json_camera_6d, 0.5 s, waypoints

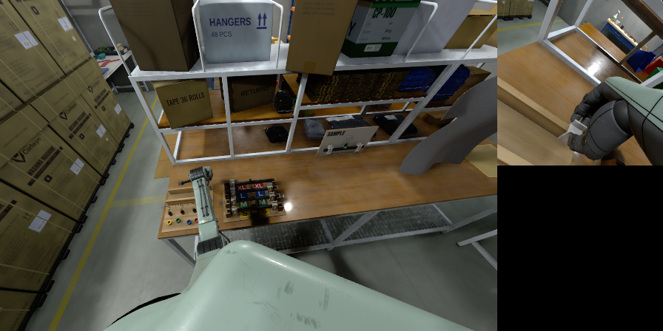R -258 107 1017, 0 66 75, -13 -74 66, 19, tips 19 34 149, 31 72 150, 8 73 150, -13 48 79. Base. Head -69 49. Camera 911, 0 -66 -75
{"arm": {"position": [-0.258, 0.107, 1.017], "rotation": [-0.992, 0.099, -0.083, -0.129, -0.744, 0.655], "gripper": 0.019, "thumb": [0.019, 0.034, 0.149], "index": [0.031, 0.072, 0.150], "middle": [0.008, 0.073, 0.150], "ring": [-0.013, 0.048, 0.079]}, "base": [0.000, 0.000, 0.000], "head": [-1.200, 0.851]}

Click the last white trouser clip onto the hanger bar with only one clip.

{"arm": {"position": [-0.259, 0.092, 1.002], "rotation": [-0.993, 0.092, -0.078, -0.121, -0.745, 0.656], "gripper": 0.002, "thumb": [0.022, 0.063, 0.139], "index": [0.028, 0.056, 0.144], "middle": [0.007, 0.060, 0.144], "ring": [-0.013, 0.048, 0.072]}, "base": [0.000, 0.000, 0.000], "head": [-1.200, 0.851]}
